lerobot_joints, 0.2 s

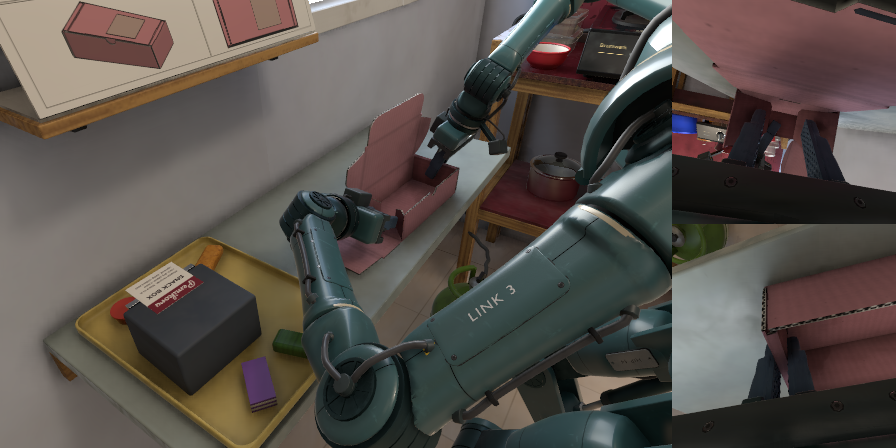R joints 104 31 -124 117 -116 59 -88, 452 -114 37, 37 2 -93, -4 100 0, 9. L joints 34 45 -48 98 108 -56 112, 442 84 31, 4 -88 -47, 100 4 0, 38. Torso joints 325. Base. Camera 68 621 475, 54 -61 -58, -76 -65 -2
{"right_j1.pos": 104.1, "right_j2.pos": 31.0, "right_j3.pos": -124.0, "right_j4.pos": 116.6, "right_j5.pos": -115.7, "right_j6.pos": 59.4, "right_j7.pos": -87.8, "right_grip.pos": 8, "left_j1.pos": 33.5, "left_j2.pos": 45.3, "left_j3.pos": -47.9, "left_j4.pos": 97.9, "left_j5.pos": 108.3, "left_j6.pos": -55.6, "left_j7.pos": 112.3, "left_grip.pos": 35, "t1.pos": 325.4, "forward.pos": 0.0, "left.pos": 0.0, "turn_left.pos": 0.0}

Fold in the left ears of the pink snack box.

{"right_j1.pos": 104.1, "right_j2.pos": 31.0, "right_j3.pos": -124.0, "right_j4.pos": 116.7, "right_j5.pos": -115.8, "right_j6.pos": 59.3, "right_j7.pos": -87.8, "right_grip.pos": 4, "left_j1.pos": 33.8, "left_j2.pos": 44.7, "left_j3.pos": -48.2, "left_j4.pos": 97.9, "left_j5.pos": 107.8, "left_j6.pos": -55.3, "left_j7.pos": 112.9, "left_grip.pos": 41, "t1.pos": 325.4, "forward.pos": 0.0, "left.pos": 0.0, "turn_left.pos": 0.0}
